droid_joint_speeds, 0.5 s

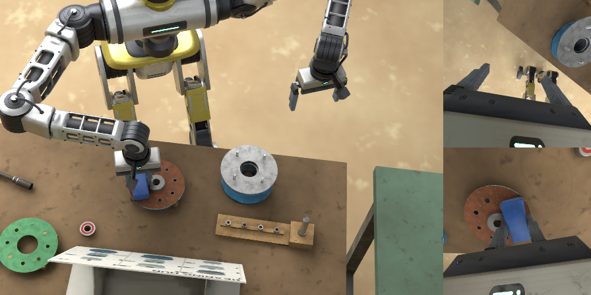R joints 92 41 -91 106 -89 89 -107, 425 -149 853, 0 1 -100, -13 -99 -1, 39. L joints -22 126 31 106 123 -85 30, 389 327 999, 0 0 -100, 0 -100 0, 110. Torso joints 303. Base. Camera 1332 -287 2466, -50 20 -84, 28 96 6

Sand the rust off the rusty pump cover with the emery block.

[-0.01, -0.01, 0.00, -0.03, -0.01, 0.00, 0.15, 0.74, 0.01, 0.00, 0.00, 0.01, 0.00, 0.00, 0.00, 0.00, 0.000, 0.000, 0.000, 0.000]
